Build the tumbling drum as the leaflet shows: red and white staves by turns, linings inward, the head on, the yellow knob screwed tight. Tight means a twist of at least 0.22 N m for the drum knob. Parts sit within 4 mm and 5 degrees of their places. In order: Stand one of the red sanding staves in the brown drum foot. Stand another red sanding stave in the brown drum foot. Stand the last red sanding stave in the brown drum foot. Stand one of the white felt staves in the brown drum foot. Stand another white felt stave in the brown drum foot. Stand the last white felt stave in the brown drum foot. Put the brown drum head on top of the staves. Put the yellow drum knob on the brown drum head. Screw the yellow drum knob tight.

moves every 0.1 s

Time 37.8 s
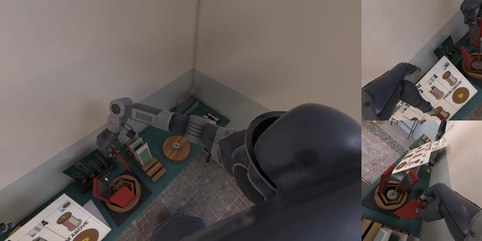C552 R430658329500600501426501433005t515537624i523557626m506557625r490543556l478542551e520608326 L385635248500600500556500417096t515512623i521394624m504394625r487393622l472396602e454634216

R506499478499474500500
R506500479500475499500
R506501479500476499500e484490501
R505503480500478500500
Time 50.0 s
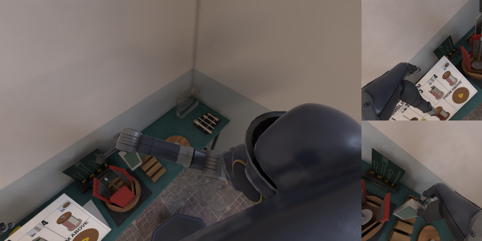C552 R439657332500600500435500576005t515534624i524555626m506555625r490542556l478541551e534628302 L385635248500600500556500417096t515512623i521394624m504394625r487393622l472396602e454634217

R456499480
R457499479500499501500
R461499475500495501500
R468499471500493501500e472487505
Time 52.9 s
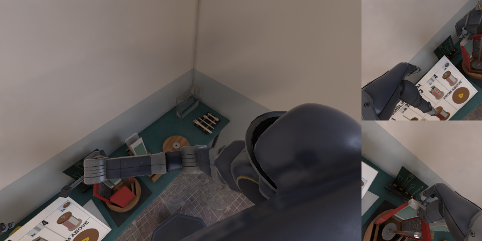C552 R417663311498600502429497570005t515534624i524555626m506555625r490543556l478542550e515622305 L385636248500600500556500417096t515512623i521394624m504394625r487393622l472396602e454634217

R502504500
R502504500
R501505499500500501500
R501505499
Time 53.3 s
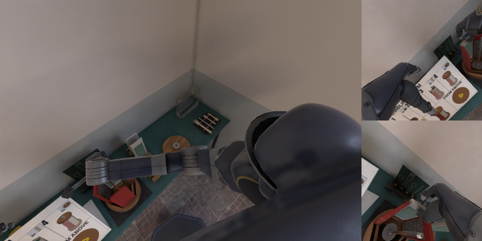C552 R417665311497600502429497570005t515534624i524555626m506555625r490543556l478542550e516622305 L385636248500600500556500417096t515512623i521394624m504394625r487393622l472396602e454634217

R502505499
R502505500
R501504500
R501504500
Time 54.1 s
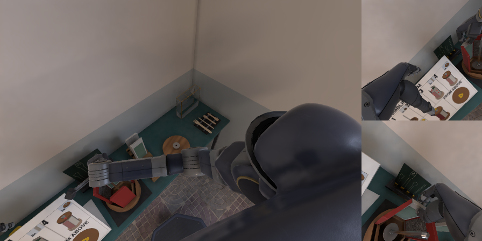C552 R417668311497600502429496570005t515535624i524555625m506555625r490543556l478542550e516623304 L385636248500600500556500417096t515512623i521394624m504394625r487393622l472396602e454634217

R501499500
hold
hold
hold
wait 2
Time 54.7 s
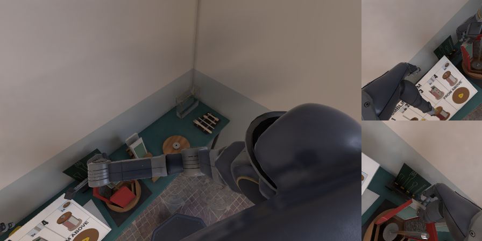C552 R417668311497600502429497570005t515534624i524555625m506555625r490543556l478542550e516623304 L385636248500600500556500417096t515512623i521394624m504394625r487393622l472396602e454634217

R502500500t501506499i499497499m500497499
Rt500501500i500499500m500499500
Rt500498500i500502500m500502500
Rt500497500i500503500m500503500
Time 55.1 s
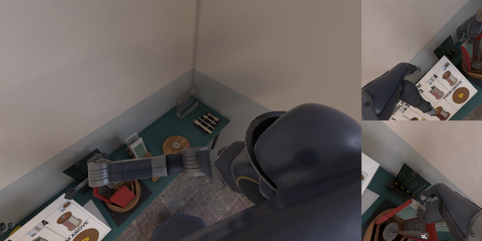C552 R417668311497600502429497570008t515532625i524556626m506556625r490543556l478542550e516623304 L385636248500600500556500417096t515512623i521394624m504394625r487393622l472396602e454634217

Rt500497500i500504500m500504500
Rt500493500i500509500m500509500r500499502l500499501
Rt500496500i500508500r500498505l501498505
Rt500498500r500499504l500498504
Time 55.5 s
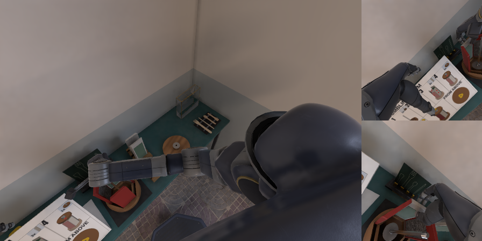C552 R417668311497600502429497570022t515527624i524564626m506565625r490542559l478540553e516623304 L385636248500600500556500417096t515512623i521394624m504394625r487393622l472396602e454634217

Rr500498506l501498504
Rr500499505l500499504
R501495500
R501487500l500501503
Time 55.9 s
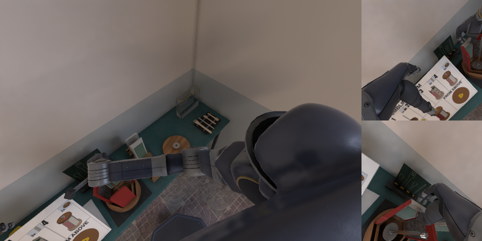C552 R417667311497600502429497570023t515528625i524566626m506566625r490541564l478539558e516623304 L385636248500600500556500417096t515512623i521394624m504394625r487393622l472396602e454634217

R503475501r500500502l501500502
R505461504
R513465514
R526483529500500499500
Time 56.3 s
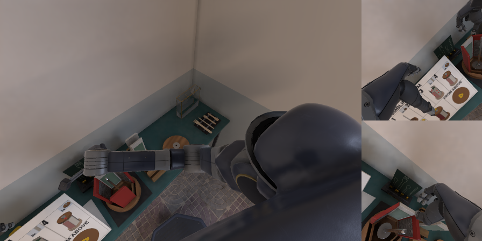C552 R422654316497600503429496570023t515528625i524566626m506566625r490541566l479539559e517622307 L385636248501600500556500417096t515512623i521394624m504394625r487393622l472396602e455634217

R534498540499500499500e530507503
R536503544499499499500e532507501
R537504544e529507497
R536504542499500499500e526506496
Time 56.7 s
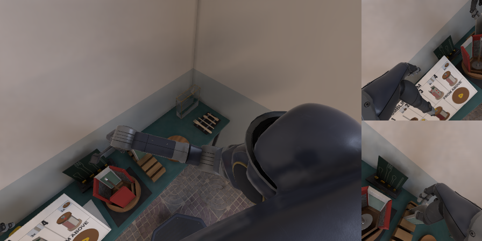C552 R437655335499600501428498570023t515528625i524566626m506566625r490541566l479539559e531626306 L385636248500600500556500417096t515512623i521394624m504394625r487393622l472396602e454634216

R533507538499500499500
R528511533
R520514523500500499500
R509516510
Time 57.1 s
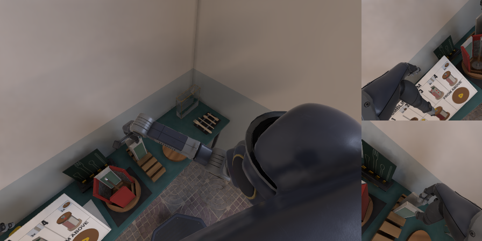C552 R448660348500600500428500569023t515528625i524566626m506566625r490541566l479539559e538627303 L385635248500600500556500417096t515512623i521394624m504394625r487393622l472396602e454634217

R502513501
R501506498
hold
hold
hold
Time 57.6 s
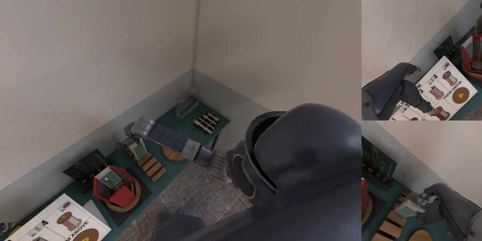C552 R448663348500600500428500569023t515528625i524566626m506566625r490541566l479539559e539628302 L385636248500600500556500417096t515512623i521394624m504394625r487393622l472396602e454634217

R499506500
R498514500
R499516500
R501514500
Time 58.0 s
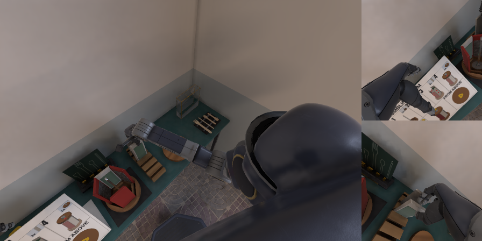C552 R447668348500600500428500569023t515528625i524566626m506566625r490541566l479539559e538628301 L385636248500600500556500417096t515512623i521394624m504394625r487393622l472396602e454634217

R501509499
hold
hold
hold
Rt500506500i500494500m500495500
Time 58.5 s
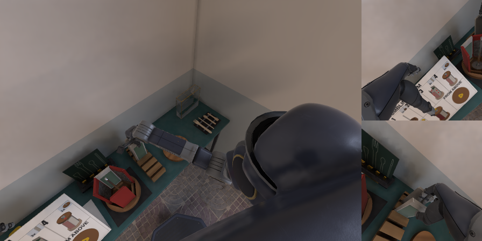C552 R447670348500600501428500569023t515528625i524566626m506566625r490541566l479539559e539629300 L385636248500600500556500417096t515512623i521394624m504394625r487393622l472396602e454634217

hold
Ri500494500m500495500
Rt500505500i500493500m500495500
Rt500505500i500494500m500495500
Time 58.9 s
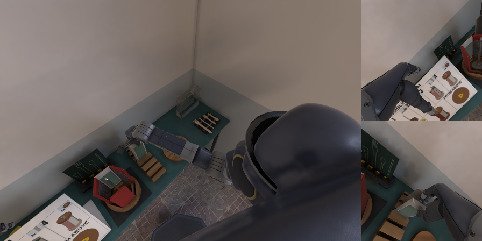C552 R447670348500600500428500569010t515534625i524559626m506560626r490541566l479539559e539629300 L385636248500600500556500417096t515512623i521394624m504394625r487393622l472396602e454634217

Rt500505500i500493500m500495500
Rt500500499i500498499m500494500
Rt500504498i499496498m500499499
Rt501510497i498495498m500498498r500500499l500500499
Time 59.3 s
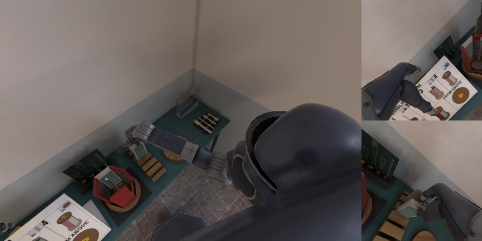C552 R447670348500600500428500569007t515533625i524555626m506555626r490541566l479539559e539629300 L385636248500600500556500417096t515512623i521394624m504394625r487393622l472396602e454634217

Rt501516496i498494498m500497498r500500497l500500497
Rt501515496i498493498m500496498l501500497
Ri499492497m500495497r500500497
Rr500500497l501501497
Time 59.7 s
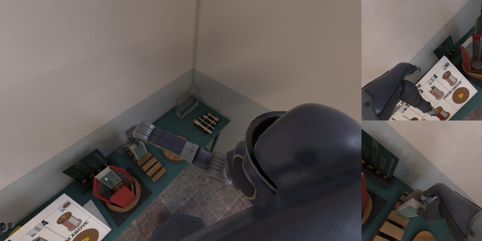C552 R447670348500600500428500569005t515536625i524556626m506557625r490540563l479539557e539629300 L385636248500600500556500417096t515512623i521394624m504394625r487393622l472396602e454634217

hold
Rr500500497
Rr500501497l500500498
R501494499
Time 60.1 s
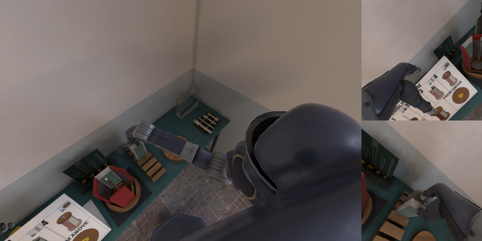C552 R447670348500600500428500570005t515536625i525556626m507556625r490541560l479540554e539629300 L385636248500600500556500417096t515512623i521394624m504394625r487393622l472396602e454634217

R501486499
R501479500r500501498l500501498
R501476500
R501477500e499495511
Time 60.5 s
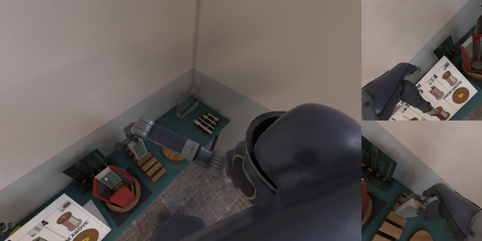C552 R447663348500600500428500570005t515536625i525556626m507556625r490542557l478541552e538628302 L385636248500600500556500417096t515512623i521394624m504394625r487393622l472396602e454634216

R501481499m499495498r500501498l500501499
R502489495499498500500
R502495489499494500500
R505499477500489500500
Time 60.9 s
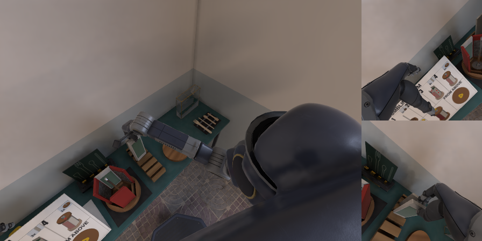C552 R448658346500600500425500566005t515536625i525555626m506557625r490543556l478541551e539627303 L385636248500600500556500417096t515512623i521394624m504394625r487393622l472396602e454634216

R508499464500483500500
R510499456500479500500
R511499453500477500500t503513496
R510499452500476500500
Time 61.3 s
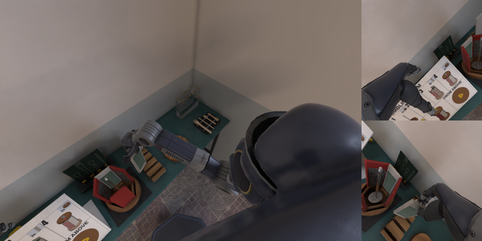C552 R451657328500600500409500541005t515536625i525555626m506557625r490543556l478541551e544632291 L385636248500600500556500417096t515512623i521394624m504394625r487393622l472396602e454634217

R509500452500475500500
R508500452499475500500
R507499453499475500500
R506499454500475500500
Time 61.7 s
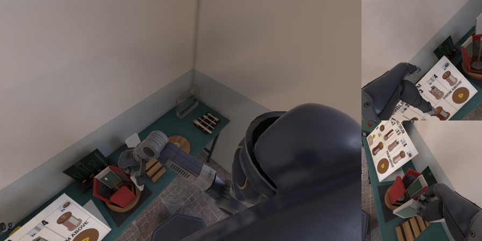C552 R454657307499600500400499504005t515536625i525555626m506557625r490543556l478541551e544633275 L385636248500600500556500417096t515512623i521394624m504394625r487393622l472396602e454634217

R504500456500476500500
R501500458500476500500
R498499461500475500500
R494499466500475500500e502499543
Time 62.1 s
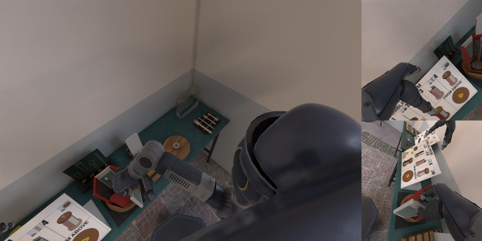C552 R454657289499600501406499466005t515536625i525555626m506557625r490543556l478541551e544634273 L385636248500600500556500417096t515512623i521394624m504394625r487393622l472396602e454634217

R490500470499476500500e497495561
R487501475499476499500e486489564
R482500478499475500500
R477499483499476501500
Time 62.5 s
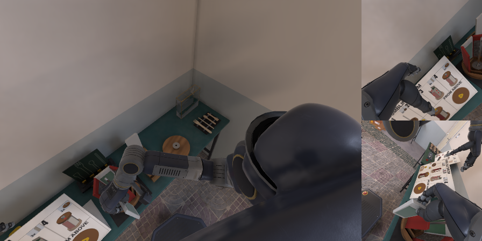C552 R448658276500600500426500433005t515536625i525555626m506557625r490543556l478541551e538629299 L385635248500600500556500417096t515512623i521394624m504394625r487393622l472396602e454634217

R474499488500476501500
R471499496500477501500
R468498505499478500500
R468499512499481500500
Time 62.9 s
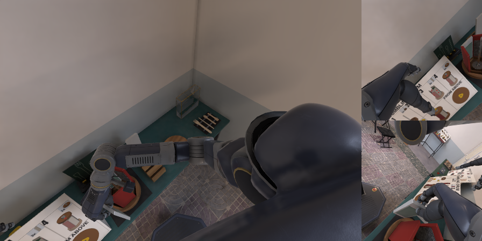C552 R435658275501600500455500411005t515536625i525555626m506557625r490543556l478541551e518618314 L385636248500600500556500417096t515512623i521394624m504394625r487393622l472396602e454634217

R472501515499485501500
R479501513499488502500
R486501509500492501500
R492501505500495501500
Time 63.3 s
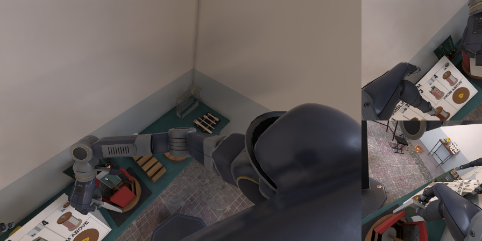C552 R425659280500600499473499404005t515536625i525555626m506557625r490543556l478541551e505610315 L385636248500600500556500417096t515512623i521394624m504394625r487393622l472396602e455634216

R497500503
hold
R501500501501500500500
hold
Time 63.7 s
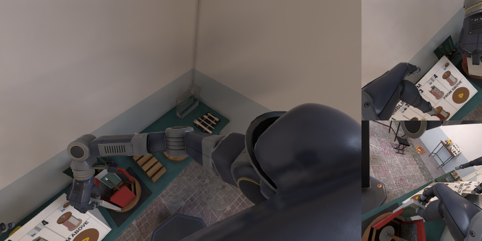C552 R424659281499600499475499403005t515536625i525555626m506557625r490543556l478541551e503609315 L385636248500600500556500417096t515512623i521394624m504394625r487393622l472396602e454634217

hold
hold
hold
hold
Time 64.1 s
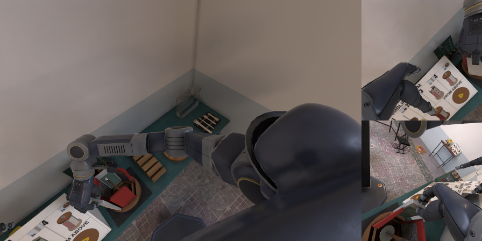C552 R424659281499600500475500403005t515536625i525555626m506557625r490543556l478541551e503609315 L385636248500600500556500417096t515512623i521394624m504394625r487393622l472396602e455634217

R502499500
hold
hold
R502499500
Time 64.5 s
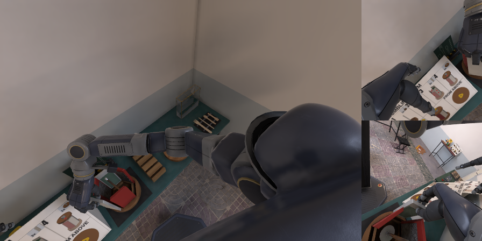C552 R424659281499600500475500403005t515536625i525555626m506557625r490543556l478541551e503609315 L385636248500600500556500417096t515512623i521394624m504394625r487393622l472396602e454634217

R503500501500501500500
R503500503500502500500t504513495i497492497
R503501506500503501500
R504502508500503501500
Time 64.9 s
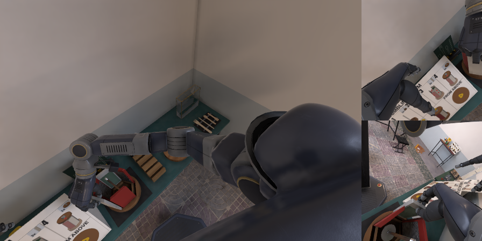C552 R424660283499600500472499404005t516536624i524556626m506557625r490543556l478541551e505610316 L385636248500600500556500417096t515512623i521394624m504394625r487393622l472396602e455634217

R504501507500503501500
R503500504
R502500502
hold
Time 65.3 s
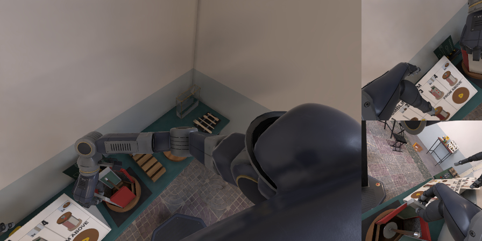C552 R425660285498600500469499405005t516536624i523556626m506556625r490543556l478541551e507611316 L385636248500600500556500417096t515512623i521394624m504394625r487393622l472396602e454634216

hold
Rt502513496
hold
hold
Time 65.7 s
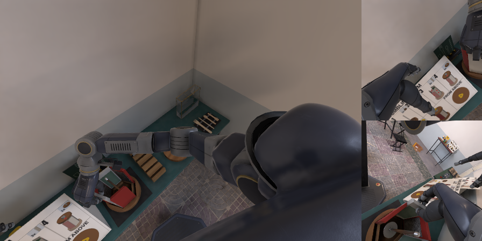C552 R425660285498600500469499405005t516536624i523556626m506556625r490543556l478541551e507610316 L385636248500600500556500417096t515512623i521394624m504394625r487393622l472396602e454634217

hold
R501500499499498500500
R501500499499496500500
R501499499500495501500
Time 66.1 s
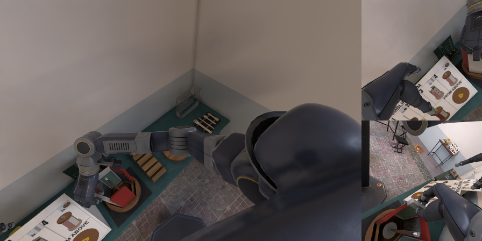C552 R425661285498600499473498404005t516536624i523556626m506556625r490543556l478541551e506610316 L385636248500600500556500417096t515512623i521394624m504394625r487393622l472396602e454634217

R501500499
R501503500500499500500
R502505500
R502505500
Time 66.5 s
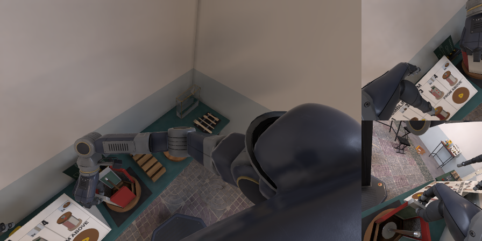C552 R425662285498600499475498403005t516536624i523556626m506556625r490543556l478541551e505610316 L385636248500600500556500417096t515512623i521394624m504394625r487393622l472396602e454634217

R502505500
R501504499
R501504499
R502505500
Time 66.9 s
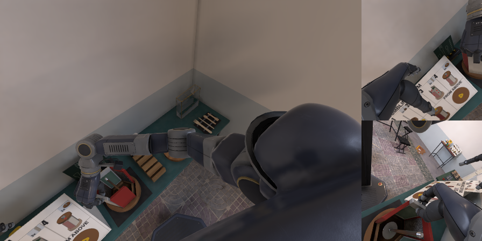C552 R425665285498600499475498403005t516536624i523556626m506556625r490543556l478541551e505610315 L385636248500600500556500417096t515512623i521394624m504394625r487393622l472396602e455634217

R502505500499500501500
R501504500
R501504500t501513496i499492497
R502505499
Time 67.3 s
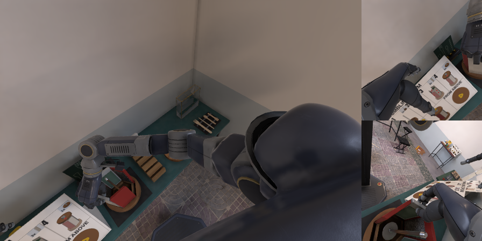C552 R425667285498600498475497403005t515536624i524556626m506556625r490543556l478541551e505611314 L385636248500600500556500417096t515512623i521394624m504394625r487393622l472396602e454634217

R502505500
R502504500
R501502500
R502502500
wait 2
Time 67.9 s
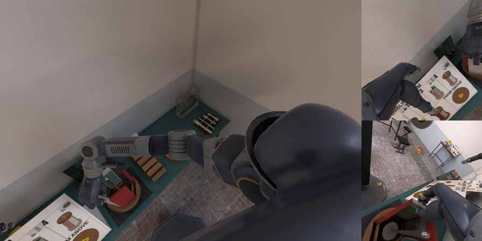C552 R425668285497600498475497403005t515535624i524555626m506556625r490543556l478541551e505611314 L385636248500600500556500417096t515512623i521394624m504394625r487393622l472396602e454634217

R501499500
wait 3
Rt501509498i499495499m500497499
Rt500502500i500499500m500499500
Rt500499500i500501500m500501500
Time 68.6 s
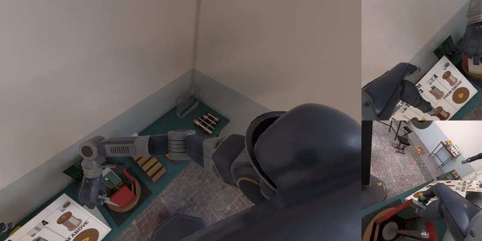C552 R425668285497600498475497403007t515534625i524556626m506557625r490543556l478541551e505611314 L385636248500600500556500417096t515512623i521394624m504394625r487393622l472396602e454634217

Rt500498500i500502500m500502500
Rt500497499i500504499m500504499
Rt500495500i500507500m500506500r500500501l500500501
Rt500494499i500509499m500507500r500500503l500499503
Rt500496500i499506500r500497505l501497504
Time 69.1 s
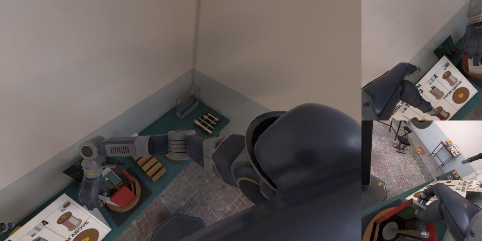C552 R425668285498600498475497403018t515530624i524563626m506563625r490543557l478541551e505611314 L385636248500600500556500417096t515512623i521394624m504394625r487393622l472396602e454634217

Rm500503500r500498506l501498505
Rr500499503l500499503
R502498499r500500502l500500502
R502492499r500500502l500500502
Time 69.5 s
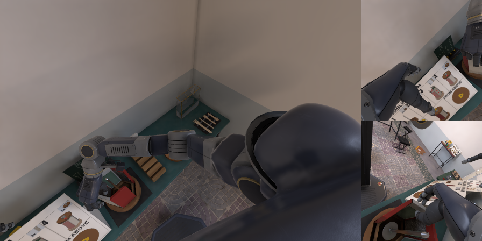C552 R425668285497600498475497403023t515528624i523566626m506566625r490541562l478539556e505611314 L385636248500600500556500417096t515512623i521394624m504394625r487393622l472396602e454634217

R502481500
R502464500r500500502
R502455504500503500500r500500502l501500502
R504461515500513499500r500500502
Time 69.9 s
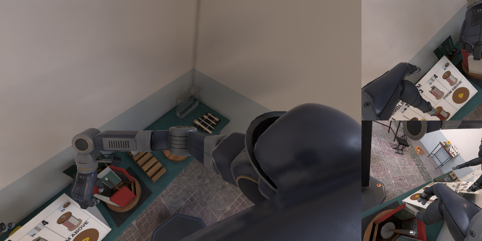C552 R425654286497600498473497404023t515528624i523566626m506566625r490540564l478539558e506609317 L385636248500600500556500417096t515512623i521394624m504394625r487393622l472396602e455634217

R507473525500522499500
R509488531499527500500e528508509
R509498534499529500500
R508502535500529499500
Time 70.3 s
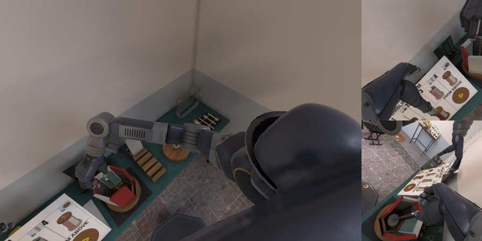C552 R428647299497600498438497421023t515528624i523566626m506566625r490540566l479539559e518613320 L385636248501600500556500417096t515512623i521394624m504394625r487393622l472396602e454634216

R508502534500530499500
R508502533500530499500
R508501534500530499500
R508501534501530500500
